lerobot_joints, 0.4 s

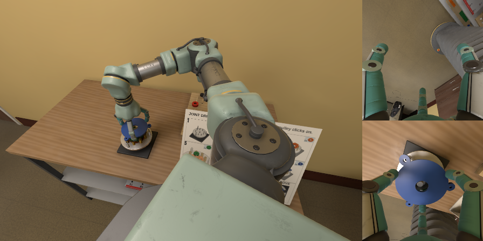R joints 86 58 -96 110 -128 99 9, 458 -321 118, 2 -3 -100, -97 -22 -1, 104, tips 0 -62 147, 52 29 147, -51 29 147. L joints 111 60 -74 123 -120 147 -80, 346 292 383, 0 0 -100, 0 -100 0, 142, tips 0 82 147, 71 -41 147, -71 -41 147. Torso joints 444. Base. Head -58 48. Camera 68 -67 628, 35 -57 -74, -85 -53 0
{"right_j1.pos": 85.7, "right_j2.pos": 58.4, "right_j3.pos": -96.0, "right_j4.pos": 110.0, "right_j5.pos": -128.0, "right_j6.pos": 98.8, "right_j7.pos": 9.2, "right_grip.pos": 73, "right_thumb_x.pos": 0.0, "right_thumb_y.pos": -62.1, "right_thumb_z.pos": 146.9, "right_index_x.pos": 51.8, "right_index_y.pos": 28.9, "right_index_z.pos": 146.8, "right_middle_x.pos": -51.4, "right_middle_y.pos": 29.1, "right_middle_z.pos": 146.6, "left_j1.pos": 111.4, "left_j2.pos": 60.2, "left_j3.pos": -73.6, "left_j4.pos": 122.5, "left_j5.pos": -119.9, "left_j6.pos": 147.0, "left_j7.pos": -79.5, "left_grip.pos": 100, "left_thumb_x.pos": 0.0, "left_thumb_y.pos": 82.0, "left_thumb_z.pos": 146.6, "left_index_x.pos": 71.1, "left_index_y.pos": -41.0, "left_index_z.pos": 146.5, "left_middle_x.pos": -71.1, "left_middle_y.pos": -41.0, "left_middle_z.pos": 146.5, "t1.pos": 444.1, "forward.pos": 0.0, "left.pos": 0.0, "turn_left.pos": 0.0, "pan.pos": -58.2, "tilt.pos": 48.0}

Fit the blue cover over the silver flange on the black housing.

{"right_j1.pos": 84.8, "right_j2.pos": 57.8, "right_j3.pos": -95.6, "right_j4.pos": 109.8, "right_j5.pos": -128.4, "right_j6.pos": 98.3, "right_j7.pos": 11.7, "right_grip.pos": 63, "right_thumb_x.pos": 0.0, "right_thumb_y.pos": -55.1, "right_thumb_z.pos": 147.1, "right_index_x.pos": 39.8, "right_index_y.pos": 23.1, "right_index_z.pos": 147.1, "right_middle_x.pos": -40.2, "right_middle_y.pos": 23.8, "right_middle_z.pos": 146.4, "left_j1.pos": 111.4, "left_j2.pos": 60.3, "left_j3.pos": -73.6, "left_j4.pos": 122.5, "left_j5.pos": -119.8, "left_j6.pos": 147.0, "left_j7.pos": -79.5, "left_grip.pos": 100, "left_thumb_x.pos": 0.0, "left_thumb_y.pos": 82.0, "left_thumb_z.pos": 146.6, "left_index_x.pos": 71.1, "left_index_y.pos": -41.0, "left_index_z.pos": 146.5, "left_middle_x.pos": -71.1, "left_middle_y.pos": -41.0, "left_middle_z.pos": 146.5, "t1.pos": 444.2, "forward.pos": 0.0, "left.pos": 0.0, "turn_left.pos": 0.0, "pan.pos": -58.1, "tilt.pos": 48.0}
